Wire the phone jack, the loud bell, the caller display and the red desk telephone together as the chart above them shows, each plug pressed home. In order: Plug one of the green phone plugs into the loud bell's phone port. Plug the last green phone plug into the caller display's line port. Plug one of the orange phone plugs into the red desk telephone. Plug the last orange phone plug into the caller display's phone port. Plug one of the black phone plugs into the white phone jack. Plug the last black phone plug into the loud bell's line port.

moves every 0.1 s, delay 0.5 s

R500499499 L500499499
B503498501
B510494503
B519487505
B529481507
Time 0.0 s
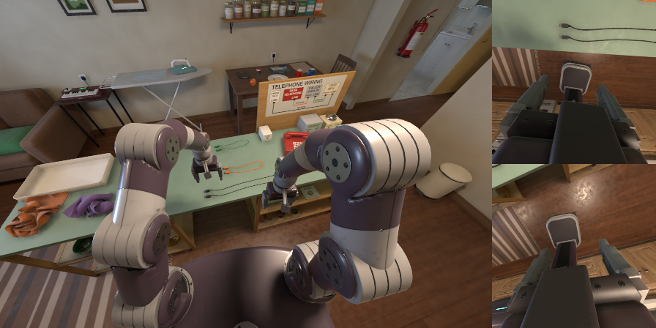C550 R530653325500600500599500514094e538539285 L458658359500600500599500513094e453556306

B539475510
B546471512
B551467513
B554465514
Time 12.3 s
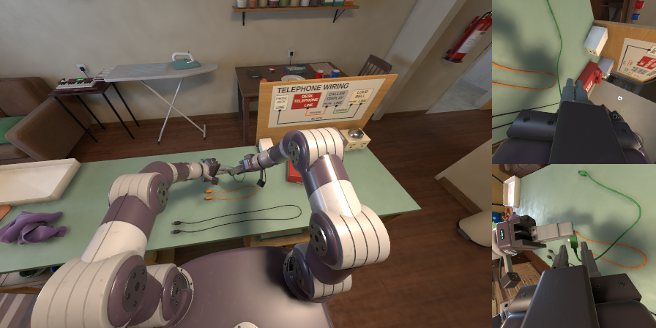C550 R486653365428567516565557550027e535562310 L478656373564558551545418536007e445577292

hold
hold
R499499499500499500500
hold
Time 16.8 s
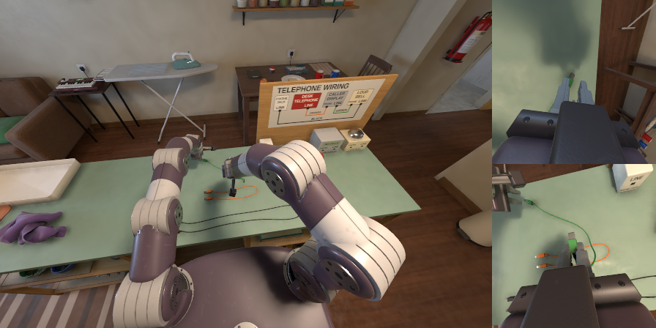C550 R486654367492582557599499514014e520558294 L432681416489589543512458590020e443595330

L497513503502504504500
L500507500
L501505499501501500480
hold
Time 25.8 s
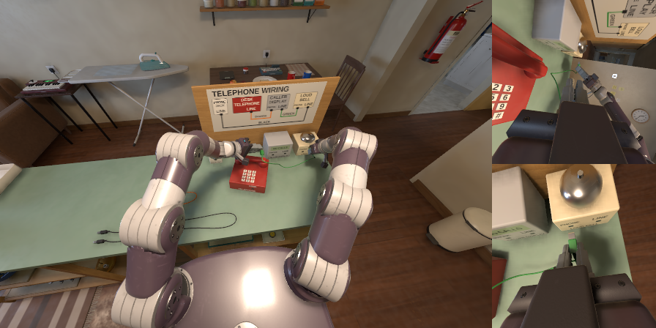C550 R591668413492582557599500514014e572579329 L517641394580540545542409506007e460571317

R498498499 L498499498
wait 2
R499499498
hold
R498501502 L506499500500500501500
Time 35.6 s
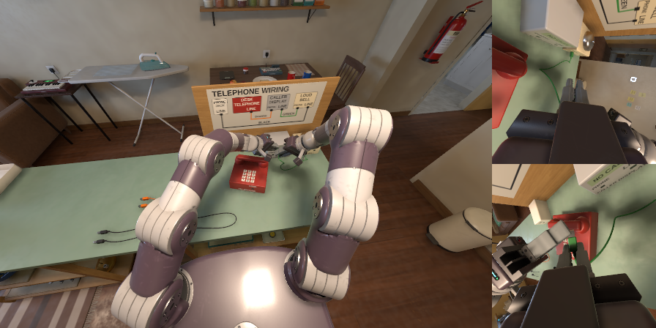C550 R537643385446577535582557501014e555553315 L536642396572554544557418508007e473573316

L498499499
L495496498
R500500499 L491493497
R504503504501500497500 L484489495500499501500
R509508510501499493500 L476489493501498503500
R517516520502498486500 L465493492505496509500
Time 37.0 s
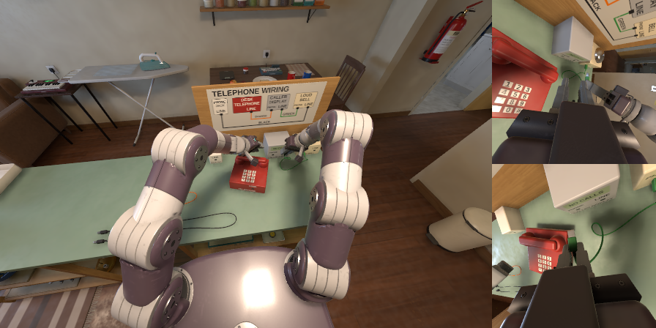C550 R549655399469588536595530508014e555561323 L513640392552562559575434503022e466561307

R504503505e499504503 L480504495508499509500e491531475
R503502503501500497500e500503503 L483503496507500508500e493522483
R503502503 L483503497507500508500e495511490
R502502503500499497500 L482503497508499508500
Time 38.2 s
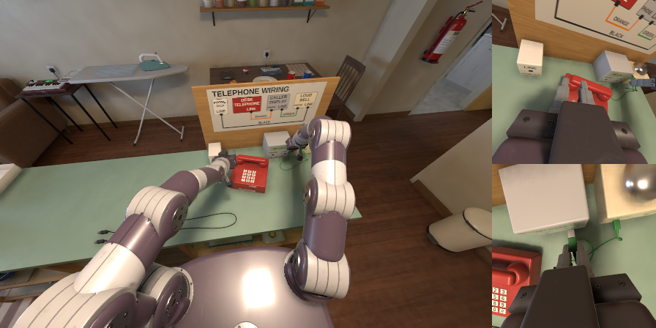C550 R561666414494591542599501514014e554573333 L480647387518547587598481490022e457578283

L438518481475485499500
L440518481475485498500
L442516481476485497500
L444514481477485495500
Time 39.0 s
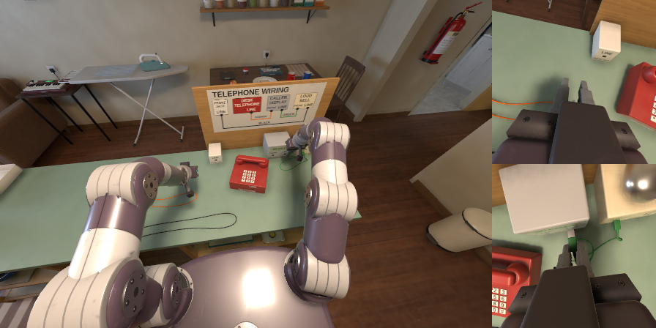C550 R561667414494591542599500514014e555575333 L430661373490575565599499515022e444566290

L456512486490468495500
L457513486491466494500
L458514486492466493500
L459514486494467492500
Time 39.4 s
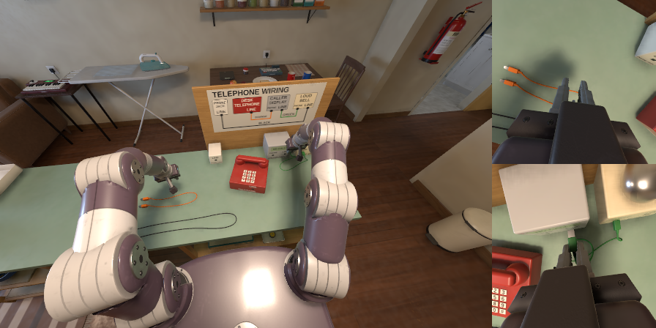C550 R561667413494591542599500514014e555575333 L408668366485591537591498541022e434566296

L458514486495467491500
L458514486496467491500
L460513487497468491500
L466510489499472492500
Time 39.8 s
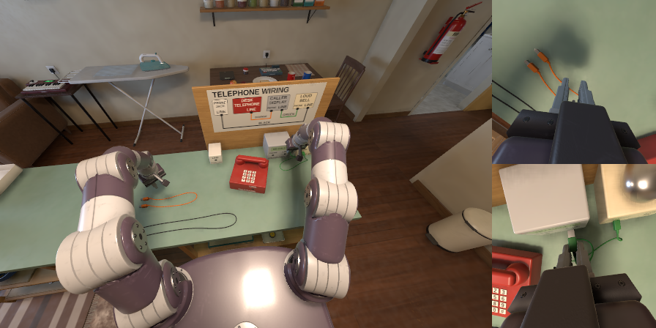C550 R561667413494591542599500514014e555574333 L390673361482597515563499578022e425573302

L477506493500480494500
L487503496500488497500
L495501497500494499500
hold
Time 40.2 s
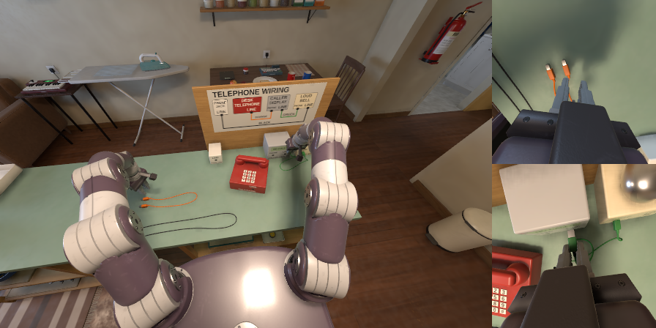C550 R561667413494591542599500514014e555574333 L373680355492600502520500598022e413583306

R501499499
hold
hold
hold
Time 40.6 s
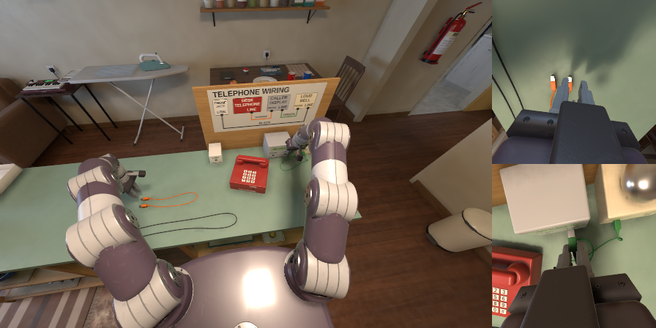C550 R561667413494591542599500514014e555574333 L364682353500600500494500600022e404592306

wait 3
R502500499 L501499500
hold
hold
L501499499
hold
hold
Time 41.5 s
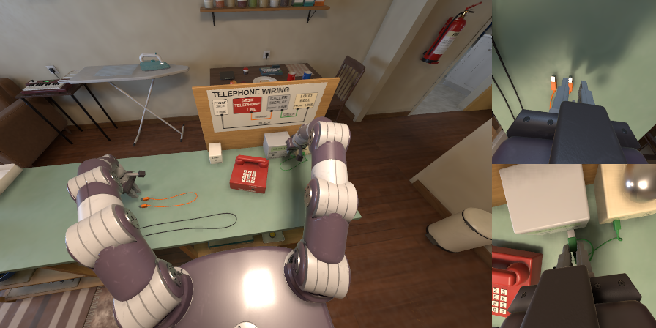C550 R561667413494591542599500514014e555574333 L364683353500600500493500600022e403592306

R501504498
R500511497
R500523495500501500500
R501534494
R501537495500501499500
R501533497
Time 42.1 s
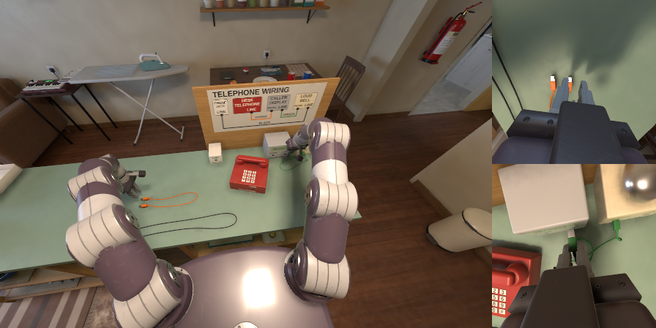C550 R562667413494591542599500514014e555575333 L364683353500600500493500600022e403592306

R500524498501501500500
R500513499
R500504500
R500501499
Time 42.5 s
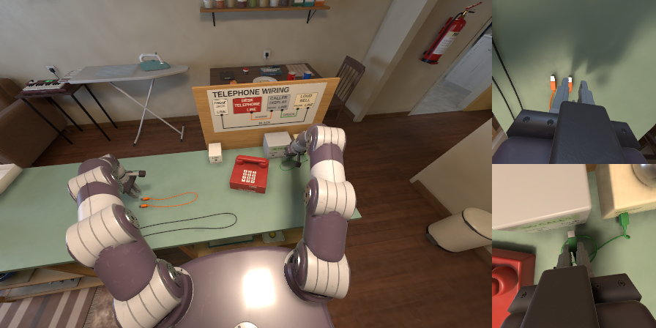C550 R562679412494591541599500513014e556580335 L364683353500600500493500600022e403592306

hold
hold
hold
R500498506
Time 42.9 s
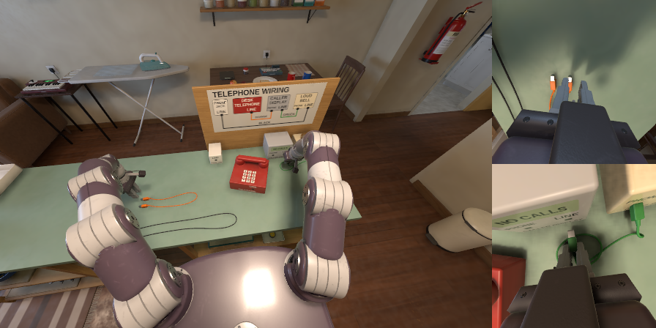C550 R562688412495591542599500512014e556587337 L364683353500600500493500600022e403592306

R500497512499500500500
R499497511
R499498507
R499498505
R500498506
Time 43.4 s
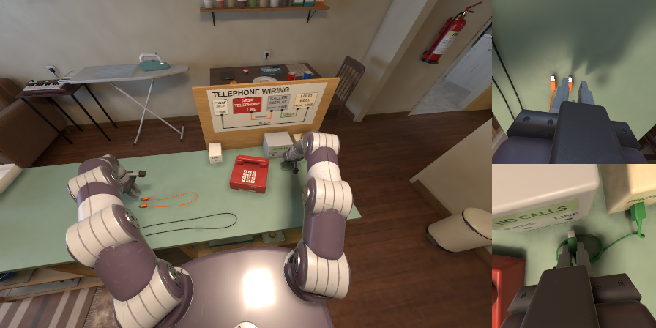C550 R562688412495591542599500512014e556587337 L364683353500600500493500600022e403592306

R500499507
R499500509
R499500510
R499500511
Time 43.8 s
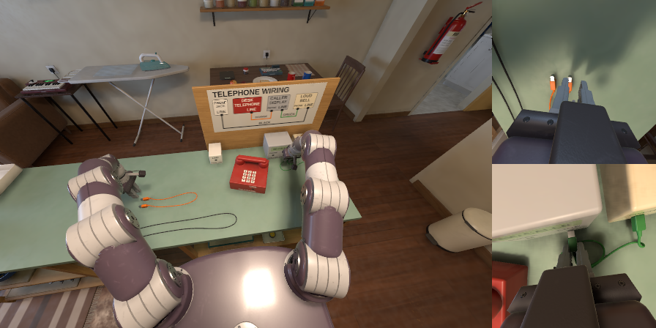C550 R561687416495591541599500512014e555590339 L364683353500600500493500600022e403592306

R499500510
R499500510
R499500511
hold
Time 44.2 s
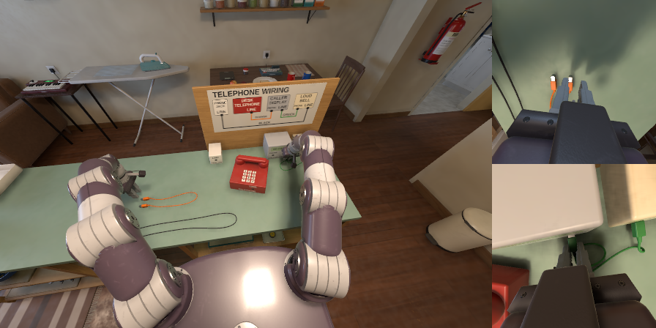C550 R561687419495591541599500512014e555592341 L364683353500600500493500600022e403592307

hold
R500501504 L500505500500498500500
R501501498503500500514e500498499 L499511498500495500500e497501501
R501501497502500500511 L499518496500493500500e495503503
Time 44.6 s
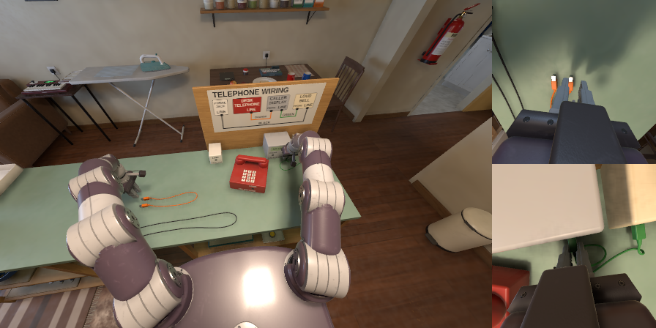C550 R560687421495592540599500512014e554595343 L364682354500600500493500600022e403592308

Re501499499 L499520494500492500500e495506503
L500516494
R500497496 L501513496501498501500
R500494496 L501508499
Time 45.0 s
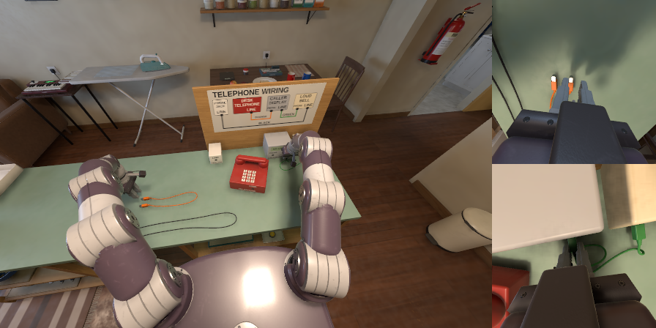C550 R560687421495591541599500512019e554594342 L364684353500600500491500600022e403593308

R501490494 L501505500500500500478
R501482490 L500502499
R498474485500499501505
R489468481499498503500
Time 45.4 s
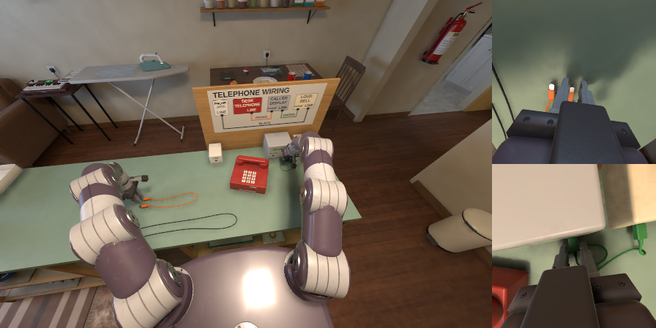C550 R561688419495591542599500512025e555594340 L364692351500600500483500598022e401595307

R478465479498497505497 L501499499
R467461478497495507500 L501494499
R459460477497494508500 L502489499
R453464476497493509500 L507481501502503501500
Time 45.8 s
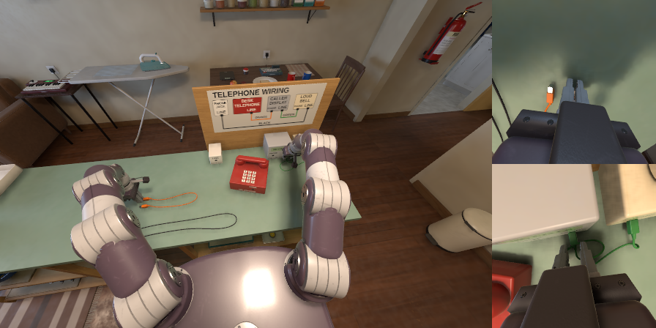C550 R561683416495591542599500512025e555589338 L363695351500600500482500598007e401597307

R449471475496493510500 L515476504505507501500
R446481474495492511500 L532478508510514500500
R443490473495492512500 L548483510515521500500
R440495471495491512500 L560486513518525499500
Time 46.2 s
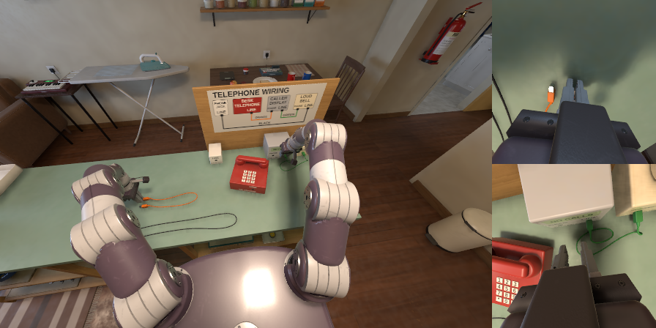C550 R550667408486591540598507517027e552574331 L364693351500600500482500598007e401597308

R438496469495491512500 L565486515519527496500
R437496468495491512500 L567487514519528494500
R438497468494491511500 L567486512519528492500
R439497469494490511500 L568485511519528490500
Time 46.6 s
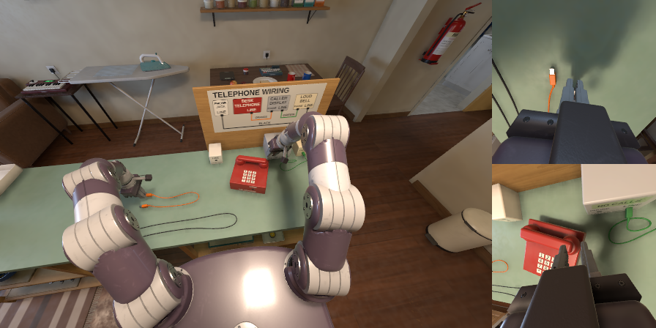C550 R529657398470590533594521526027e546563324 L373685354500599511497489599007e406586306

R440498470493490512500 L569485511518528489500
R441500472493491512500 L567485510517527488500
R442503473493491511500 L562486508514525487500
R444507473493491510500 L547489505510520489500
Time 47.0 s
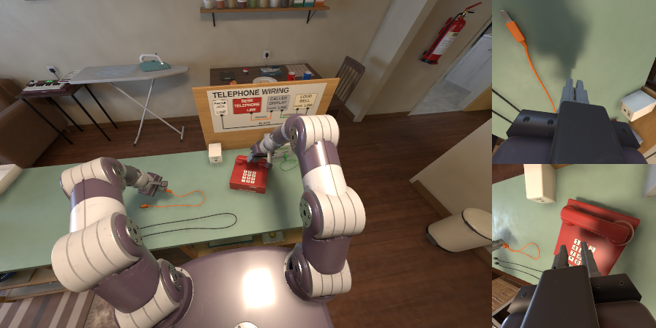C550 R503656385453586522586538535027e537561321 L400680360513593535533463587007e417576300

R447512472494491510500 L530493503507514492500
R450517473494492509500 L515496501504507495500
R455520475494493509500
R466516481495495507500
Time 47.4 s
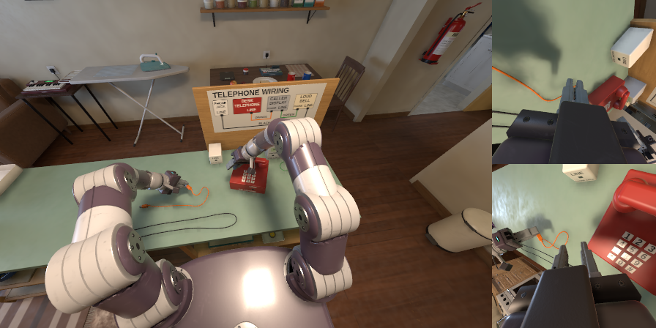C550 R478656374439579507574553541027e528563320 L428674364541579545554439558007e425577296

R478511487497496505500
R489505493
hold
hold
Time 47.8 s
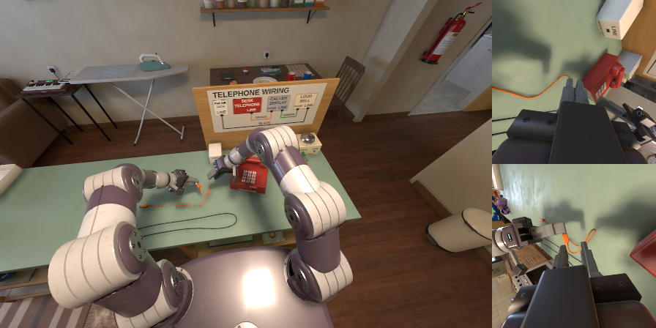C550 R456662363430571492562565543027e518571322 L439672365556571543556430543007e427580298

hold
hold
hold
hold
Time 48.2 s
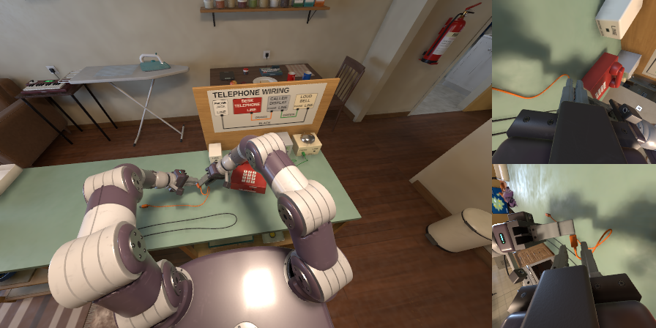C550 R448667359427567486556570544027e513578324 L439672365556571543556429543007e427580298

R497504497
R492509495
R490512494
R490511495
R492508496
R496504497500500500473
R499501499
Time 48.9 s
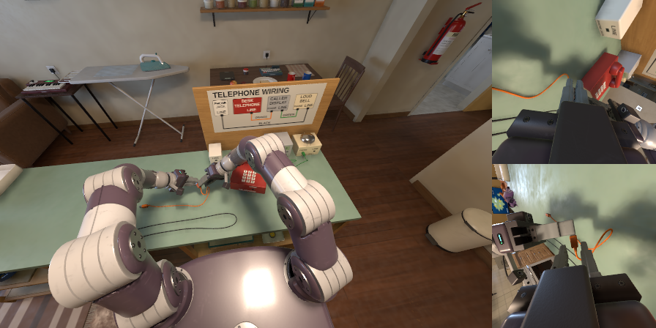C550 R447668358427567486556571544027e512578324 L439672365556571543556429543007e427580298

hold
hold
R501499499
hold
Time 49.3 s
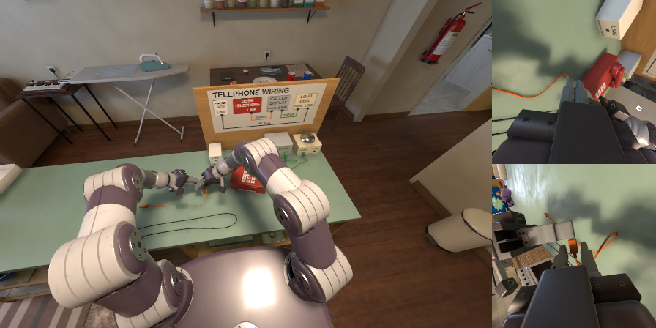C550 R442672356427567486556571544027e509582324 L439672365556571543556429543007e427580298

hold
hold
L501499499500500500515
hold
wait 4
